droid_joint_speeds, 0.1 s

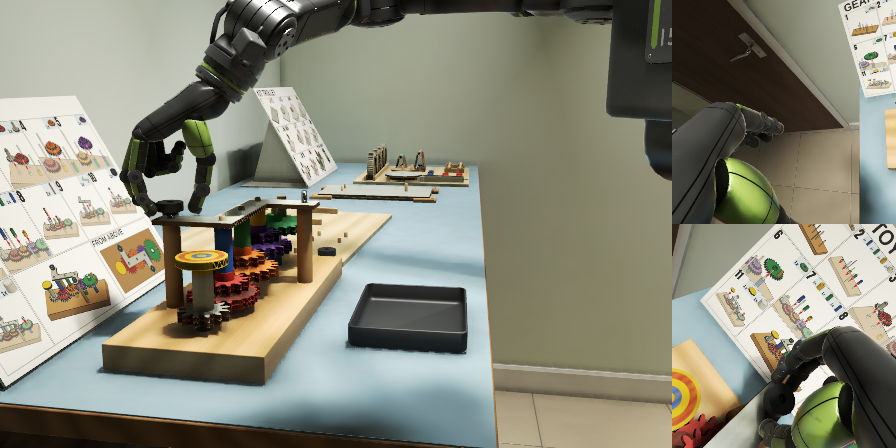R joints 92 57 -104 101 54 -59 68, 559 -299 973, 0 0 -100, 98 -19 0, 33, tips 15 23 124, 24 71 125, 6 71 126, -10 41 65, -21 38 58. L joints 108 6 -63 95 71 -116 81, 424 -45 1272, 0 0 -100, -100 0 0, 96, tips 15 12 123, 21 -106 124, 4 -106 125, -13 -107 122, -28 -104 102. Torso joints 472. Base. Camera 665 493 1108, -35 -91 -20, -93 36 0

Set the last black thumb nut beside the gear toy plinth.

[0.04, -0.65, -0.07, -0.32, 0.07, -1.38, 1.97, 0.66, 0.000, 0.000, 0.000, 0.000, 0.000, 0.000, 0.000, 0.000, 0.000, 0.000, -0.010, 0.008, 0.000, 0.000, 0.000, 0.00, 0.00, 0.00, 0.00, 0.00, 0.00, 0.00, 0.00, 0.000, 0.000, 0.000, 0.000, 0.000, 0.000, 0.000, 0.000, 0.000, 0.000, 0.000, 0.000, 0.000, 0.000, 0.000, -0.001, 0.000, 0.000, 0.00]
